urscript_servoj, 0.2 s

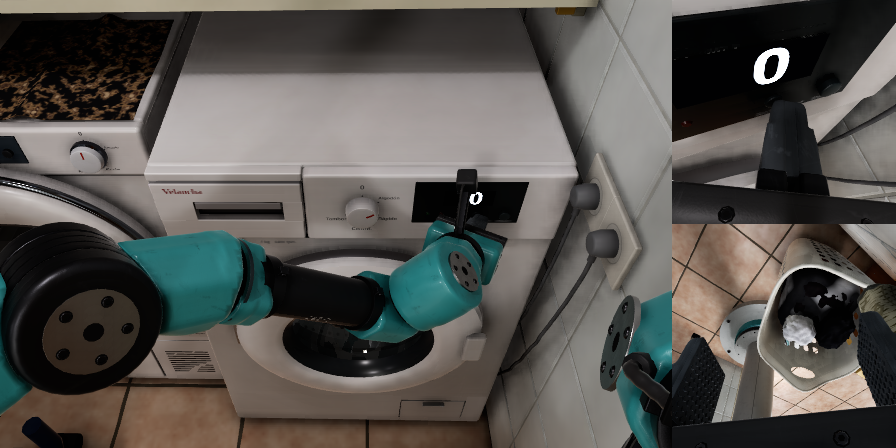R joints -4 42 89 -26 53 20, 692 -269 931, 0 0 -100, 0 -100 0, 94. L joints -5 87 50 -133 37 128, 968 61 763, 88 23 -41, 25 -97 0, 0. Camera 453 -167 1380, 47 47 -75, 68 -73 -3
servoj([-0.0687, 0.7398, 1.5601, -0.4458, 0.9167, 0.3559]) # right
rq_move(0) # right
servoj([-0.0938, 1.5195, 0.8697, -2.3232, 0.6401, 2.2296]) # left
rq_move(255) # left

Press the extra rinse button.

servoj([-0.0952, 1.5171, 0.8772, -2.3253, 0.6463, 2.2359]) # left
